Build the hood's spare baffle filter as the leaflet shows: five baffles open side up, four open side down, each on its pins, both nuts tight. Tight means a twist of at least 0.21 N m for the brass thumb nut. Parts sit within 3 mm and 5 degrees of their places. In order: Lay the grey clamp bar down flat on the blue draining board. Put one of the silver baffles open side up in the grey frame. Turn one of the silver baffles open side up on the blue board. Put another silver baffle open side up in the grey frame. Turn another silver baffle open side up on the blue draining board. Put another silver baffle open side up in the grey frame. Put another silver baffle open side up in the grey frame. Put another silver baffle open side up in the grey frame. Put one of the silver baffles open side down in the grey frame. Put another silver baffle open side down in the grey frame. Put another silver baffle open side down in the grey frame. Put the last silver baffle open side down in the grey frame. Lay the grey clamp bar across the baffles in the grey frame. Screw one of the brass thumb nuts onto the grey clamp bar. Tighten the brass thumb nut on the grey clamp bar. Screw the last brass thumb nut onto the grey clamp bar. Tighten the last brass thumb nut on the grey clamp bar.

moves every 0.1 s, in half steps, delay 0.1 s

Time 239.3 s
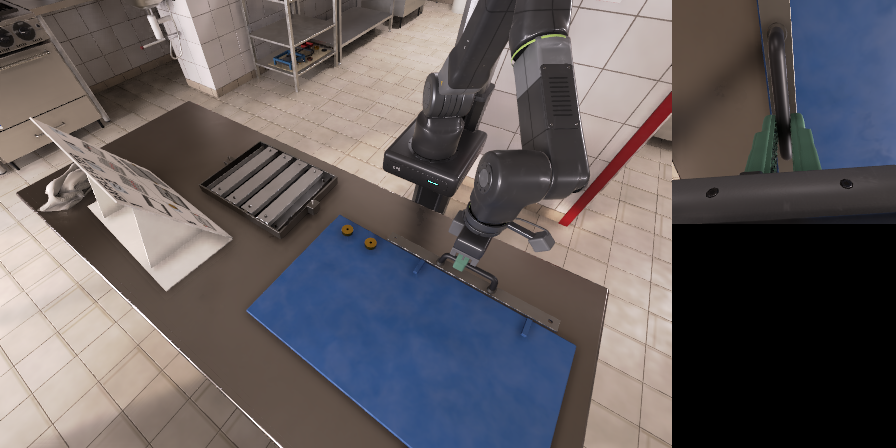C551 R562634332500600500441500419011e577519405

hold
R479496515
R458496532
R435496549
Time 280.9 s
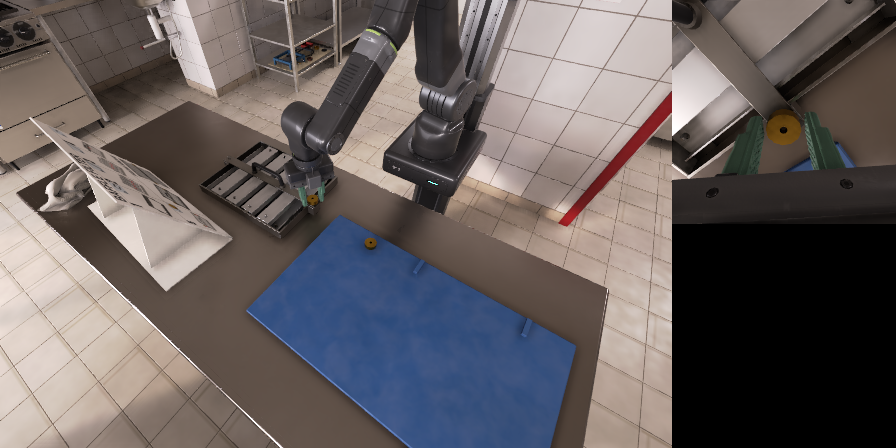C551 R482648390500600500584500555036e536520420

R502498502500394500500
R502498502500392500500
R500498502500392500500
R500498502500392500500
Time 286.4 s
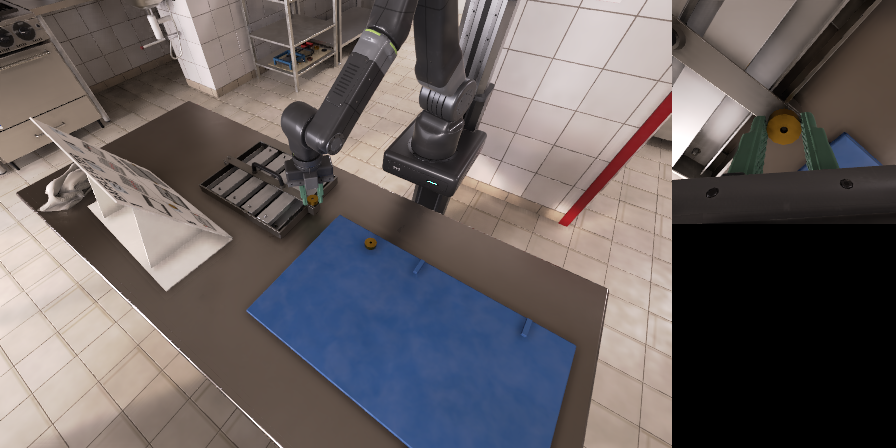C551 R482648390500600500599500515029e536520420

hold
R502498502500502500515
hold
hold
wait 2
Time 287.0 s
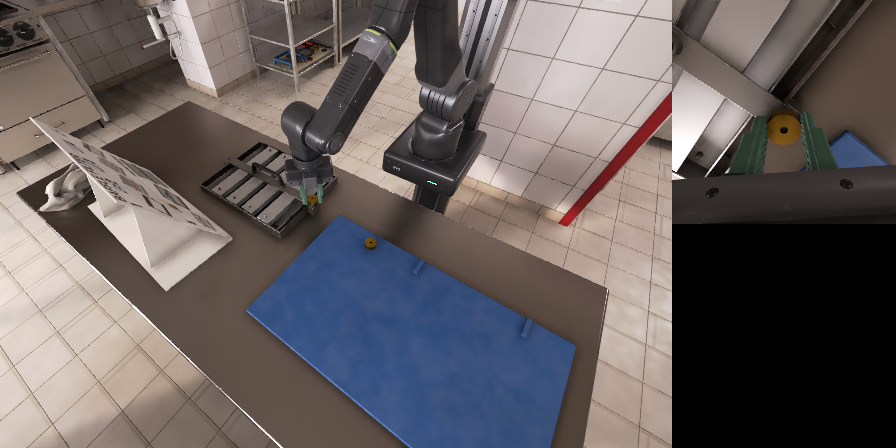C551 R482648390500600500599500514042e536520420

hold
R502496500
R502476502500498500500
R506456499500494500500
R514456491500478500500
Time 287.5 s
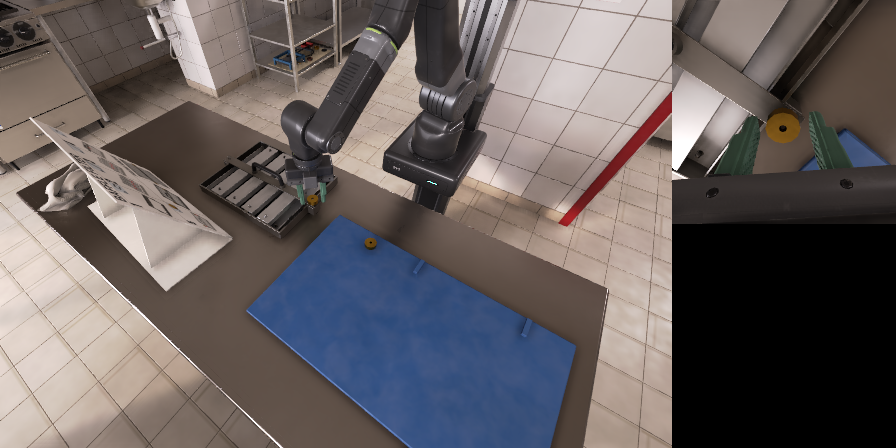C551 R482645390500600500599500514044e538518422

R524470480500460500500
R531484475500450500500
R533496474500448500500
R535502474500448500500
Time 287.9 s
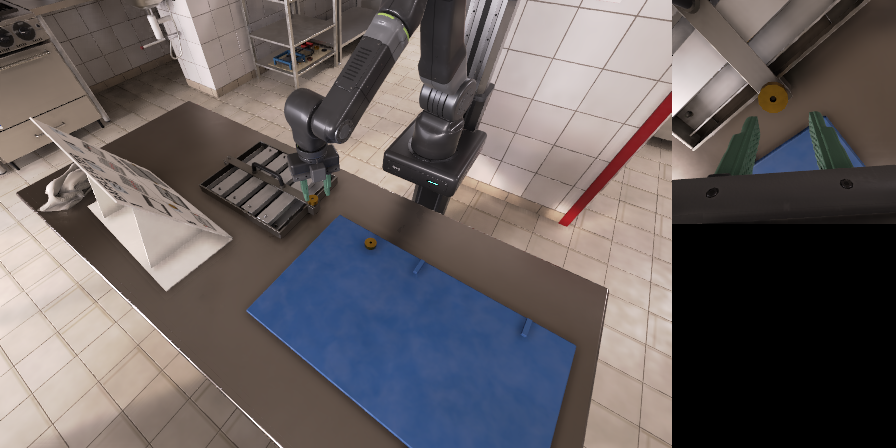C551 R487639386500600500590500543044e543516422

R533500472500448500500
R533498472500446500500
R533498472498446500500
R533498474498448498500
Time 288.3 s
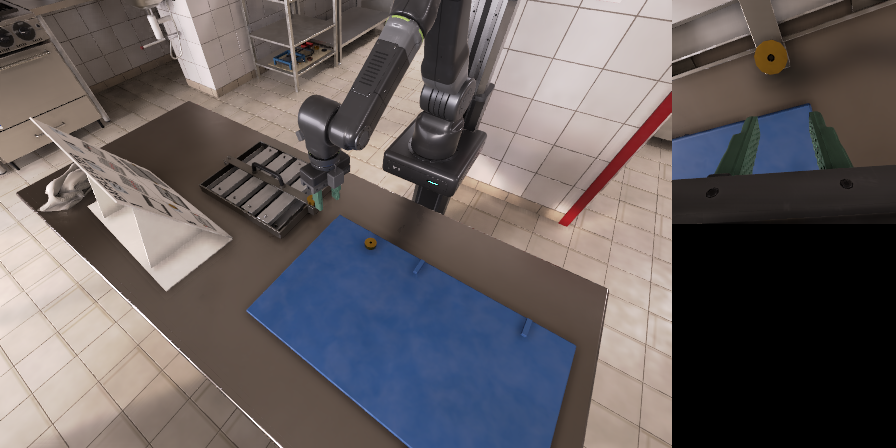C551 R494640380500600501566500575044e547516420

R532498477500448498500
R533498474500448500500
R533498472500448500500
R535498474500448500500
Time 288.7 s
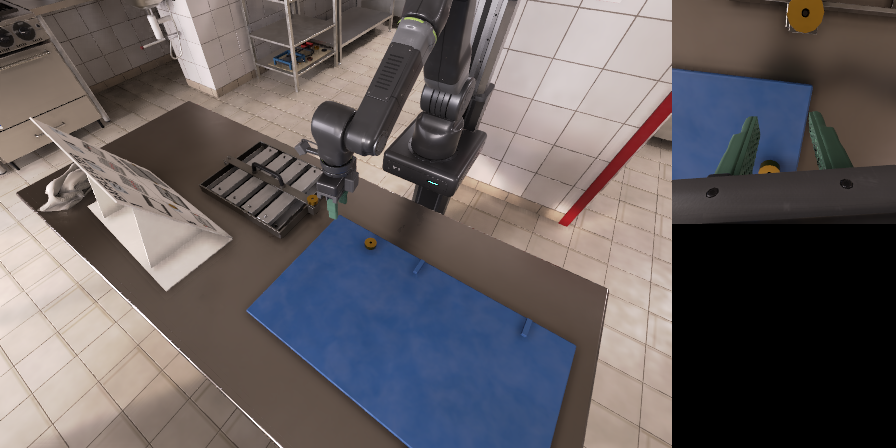C551 R501640374500600500532500595044e550516418

R535498474500448500500
R535496474500448500500
R535498472500446500500
R533498472498446500500
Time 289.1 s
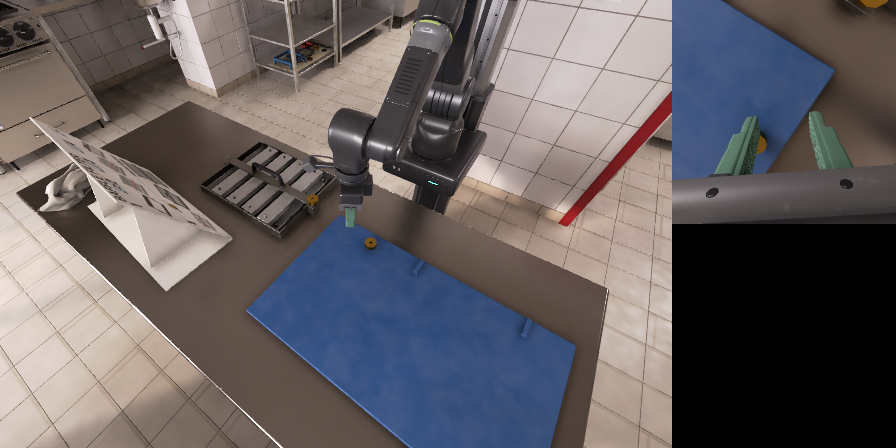C551 R508639368500600501493499600044e554516416

R533502474498448500500
R537516471500452500500
R539532471500456500500
R529540475500470498500
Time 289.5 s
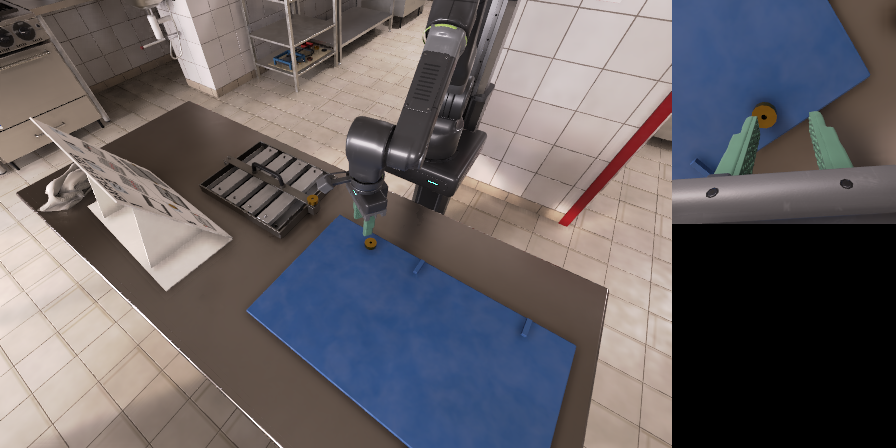C551 R516642361499600500457499590044e556518411

R519540483500486498500
R509526494
hold
R503498503
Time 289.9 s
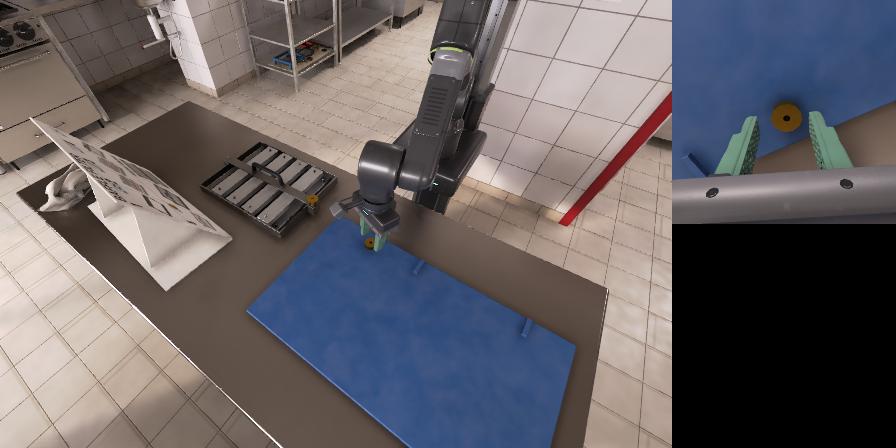C551 R519649358500600500447500585044e556520406

hold
hold
R498500502500492500500
R499502504500484500500
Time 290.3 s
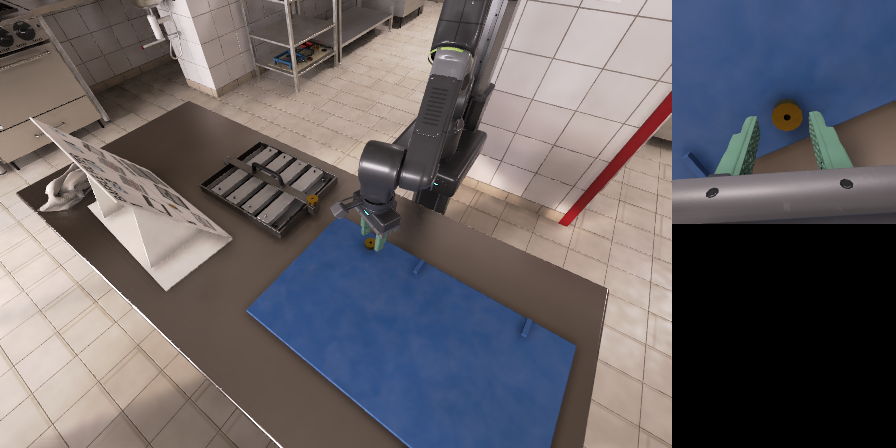C551 R519649358500600500447500585044e556520406

R499508506500482500500
R499516506500484500500
R499522504498490500500
R500524502
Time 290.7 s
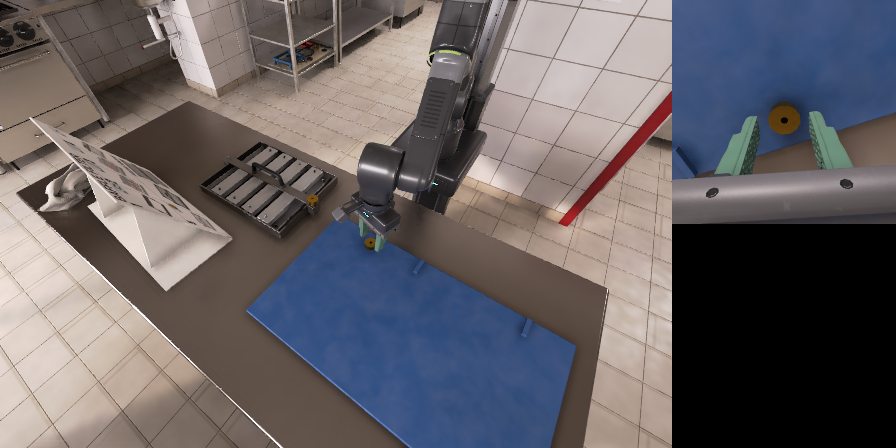C551 R519651358500600500437500578044e555522405

R502516502
hold
R500498502
R500498502500500500460
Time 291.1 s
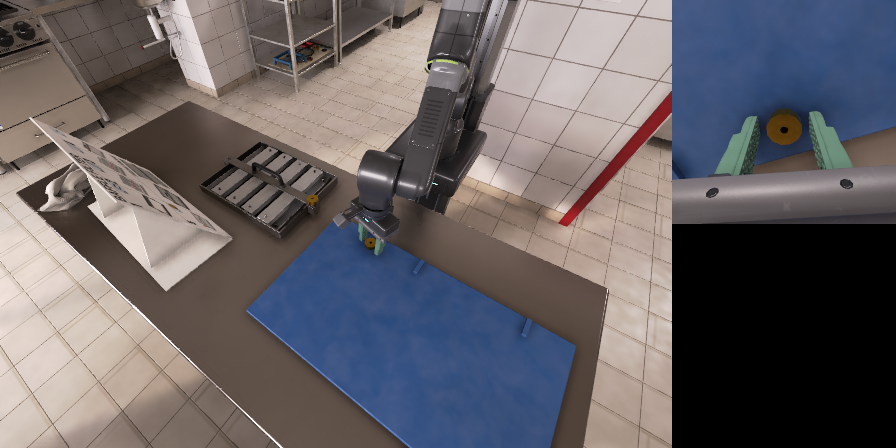C551 R519654358500600500437500577044e554522403

R500498502500500500460
R500498502500500500460
R500498502500500500464
hold
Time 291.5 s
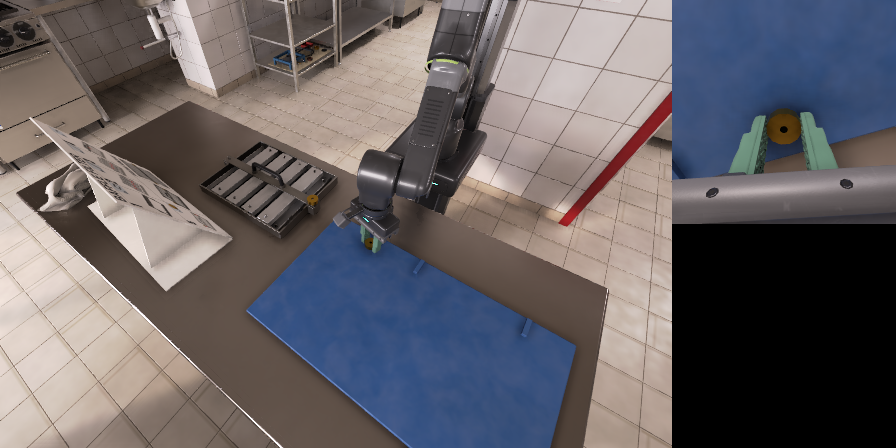C551 R519654359500600500437500577028e554523403

hold
R500496502
R500486500
R500472500
R500456502
R501446504
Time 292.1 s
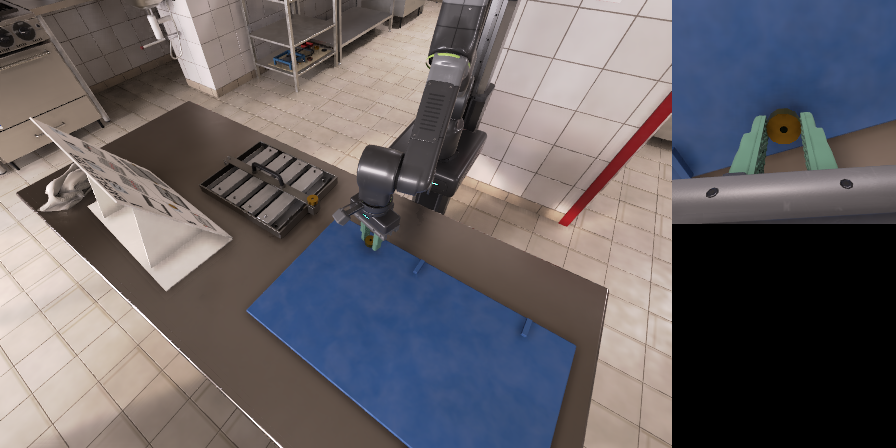C551 R519649358500600500437500577028e556520407

R501452504
R500466502
R500482500
hold
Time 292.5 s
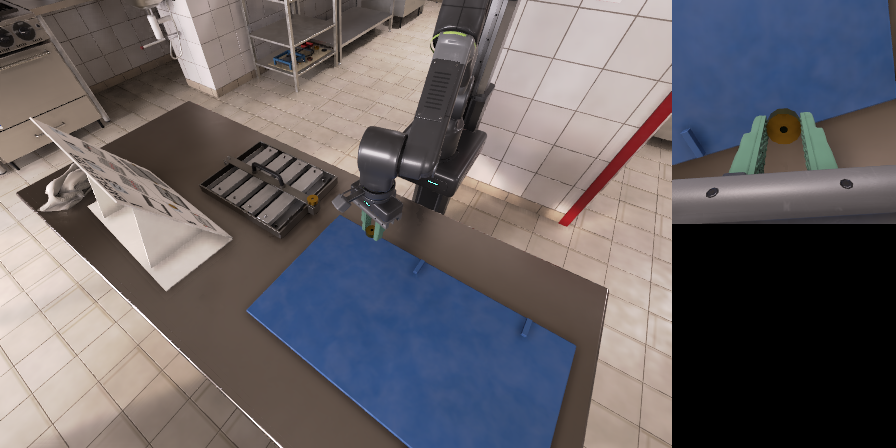C551 R519641358500600500437500577028e558517411

hold
hold
hold
R497478505
R490458510500494500500
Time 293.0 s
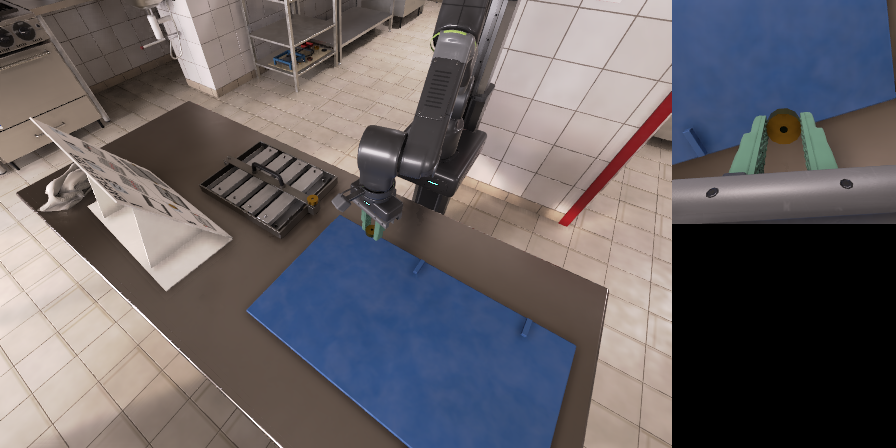C551 R519640359500600500437500577028e558517412

R464462531500480500500
R436478551500466500500
R416490564500458500500
R412494567500456502500
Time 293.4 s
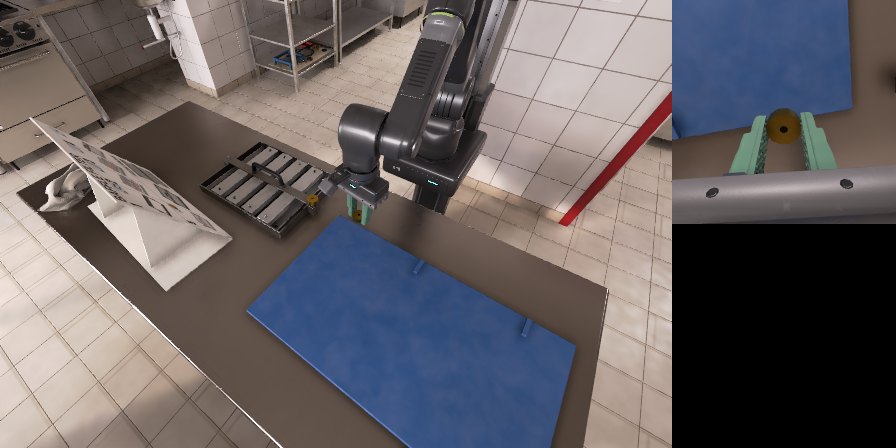C551 R506634368501600499421501561028e554515419

R412496567500454502500
R412498567500454502500
R410500567500454502500
R409500568500454502500
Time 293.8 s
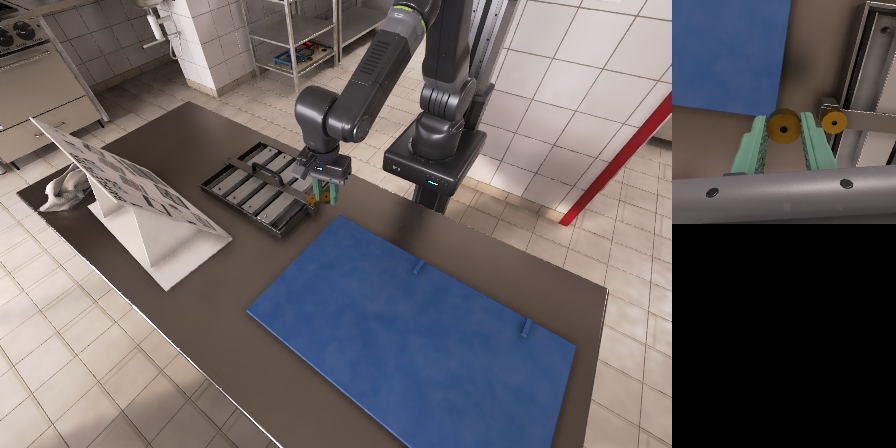C551 R487634382500600499405501531028e545516423

R410498567500454502500
R413498569500454502500
R415498568502454502500
R414498566502454502500
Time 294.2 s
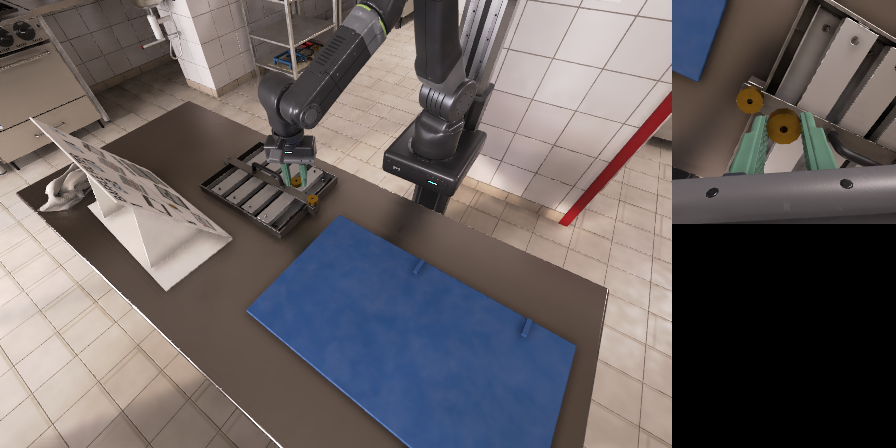C551 R468634396500600500400500497028e534518427

R416498564500454500500
R414498566500454500500
R413500571500454502500
R415500570500454502500
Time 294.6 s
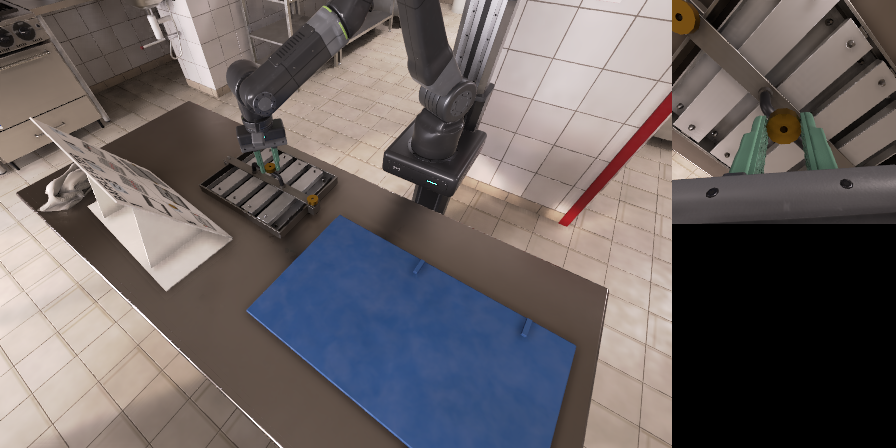C551 R449634410501600500407500463028e522523431

R417500568500454502500
R416498566500454502500
R416498566500454502500
R418500565500456500500
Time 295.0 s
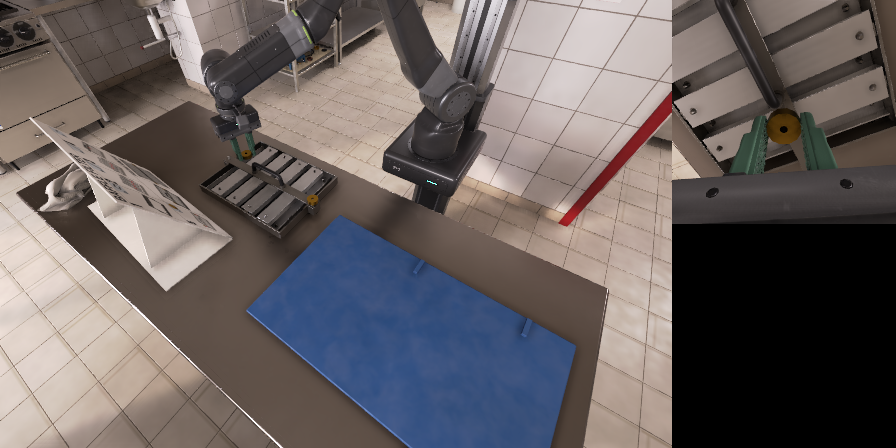C551 R430635425500600500425500434028e510531436

R426514562500460500500
R434532554500468502500
R453540537500480502500
R472536521
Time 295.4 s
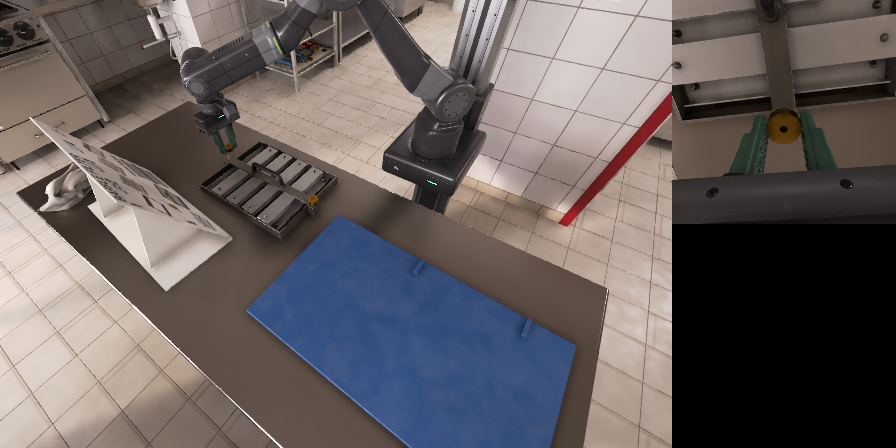C551 R415641436501600500442500418028e498541440

R490520508
hold
hold
hold
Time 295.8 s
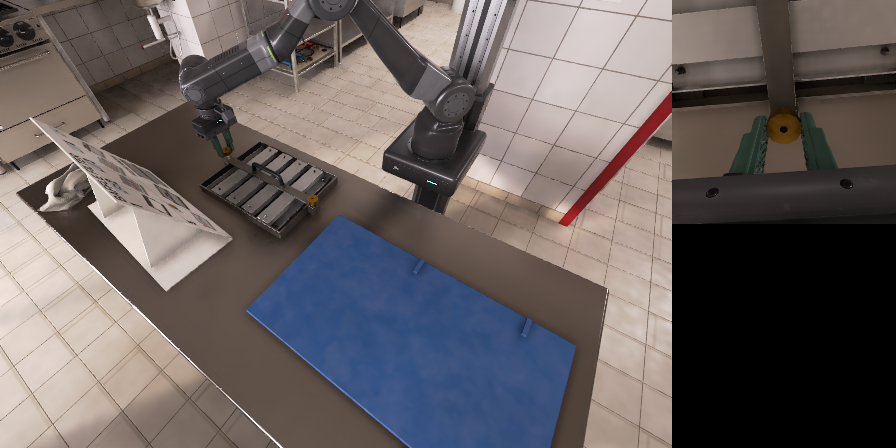C551 R414643437500600500443500418028e496543440

R504504499
R503510497
R503512497
R504510499
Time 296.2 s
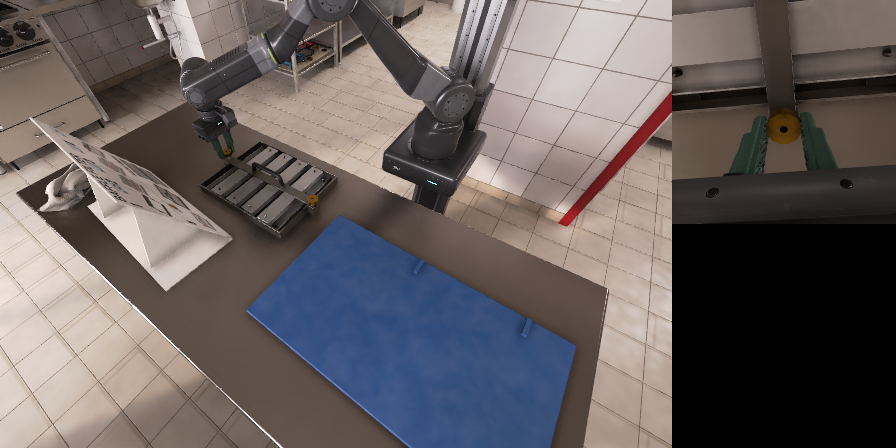C551 R414646437500600500443500418028e496544440

R504510501
R504510499
R504506499
hold
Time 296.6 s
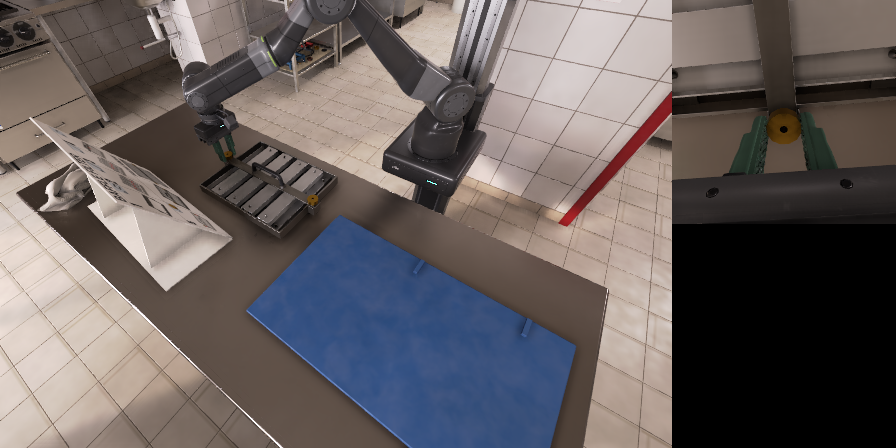C551 R414647437500600500443500418028e495544440

hold
R504502499498542500500
R504502499498588500500
R503502497500606500500
R503502497500608500500
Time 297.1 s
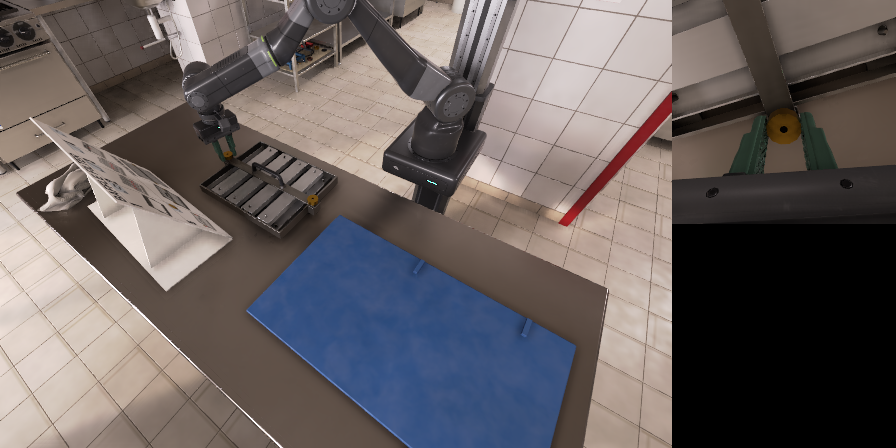C551 R414647437500600500415500448028e495544440

R503502497500608500500
R503502497500608500500
R503502497500608500500
R502502498500608500500
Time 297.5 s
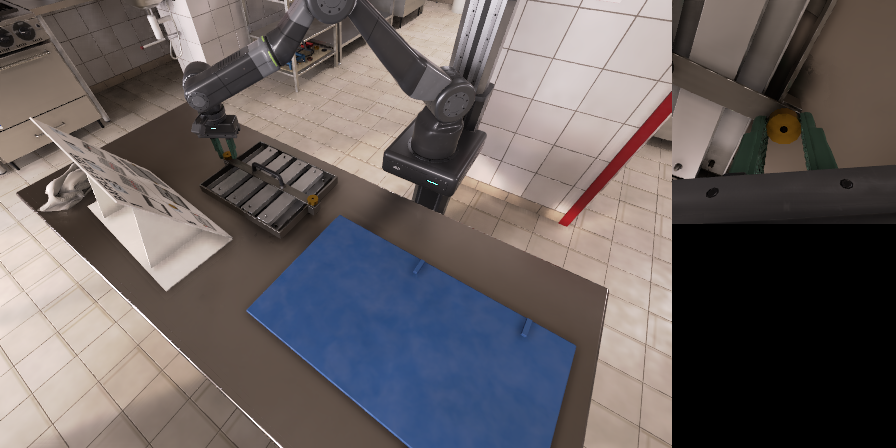C551 R414647437500600500403500524028e495544440

R502502498500608500500
R502502498500608500500
R502502498500608500500
R500502498500608500500
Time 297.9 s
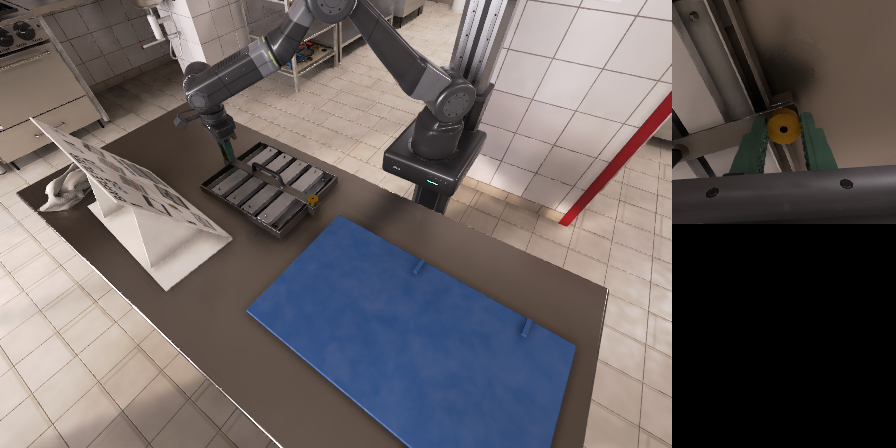C551 R414647437500600500449500586028e495544440

R500502498500608500500
R500502498500608500500
R500502498500608500500
R500502500500608500500
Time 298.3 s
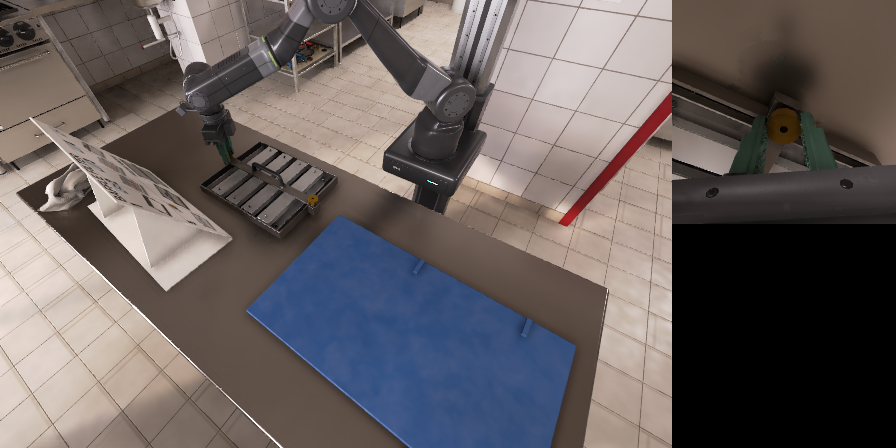C551 R414647437500600500526500597028e495544440

R500502500500608500500
R500502500500608500500
R502500502500608500500
R502500502500610500500
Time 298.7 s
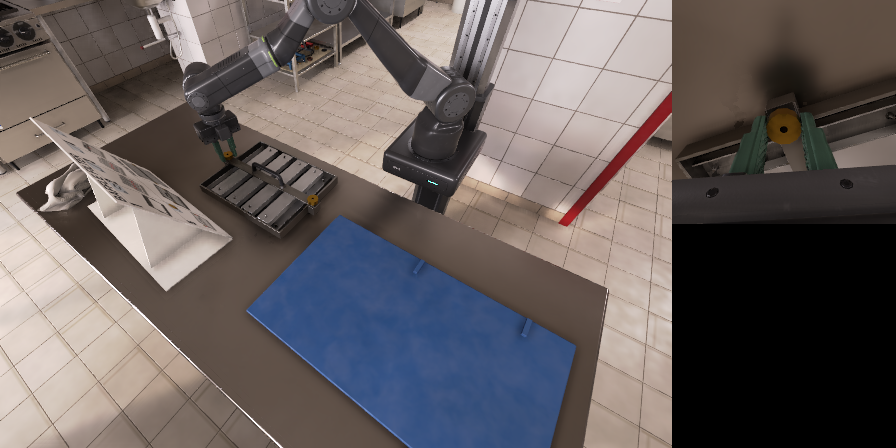C551 R414648437500600500587500549028e495544440

R502500502500610500500
R502502502500608500500
R502500502500608500500
R504500501500608500500
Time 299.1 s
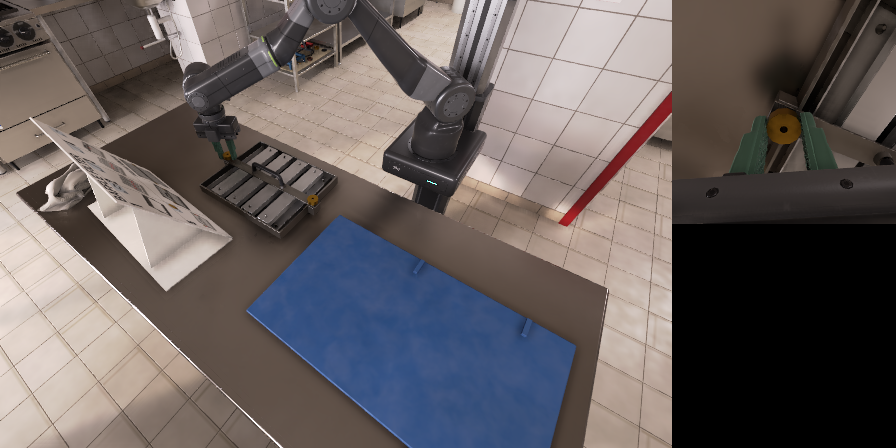C551 R414648437500600500596500471028e495544440

R504500501500608500500
R504500501500600500514
R504500501500564500508
hold
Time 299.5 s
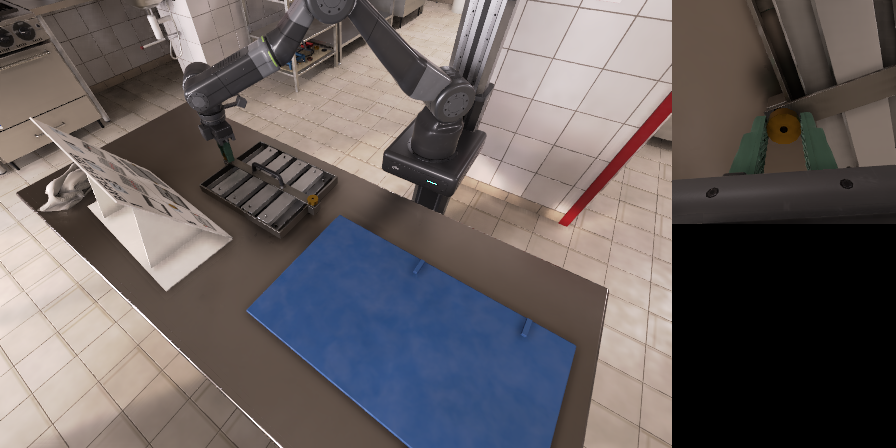C551 R414648437500600500552500415028e495544440

hold
R504500501500502500500
hold
hold
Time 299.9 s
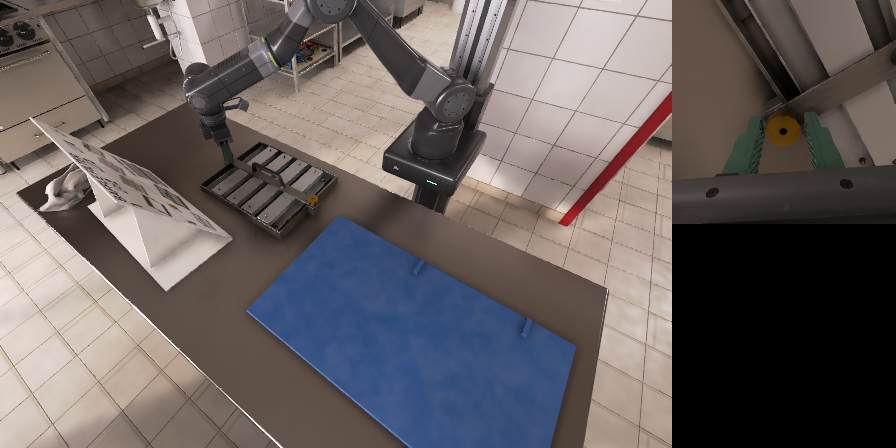C551 R414648437500600500548500412036e495544440

hold
R502498500500454500500
R502498500500408500500
R502498502500390500500
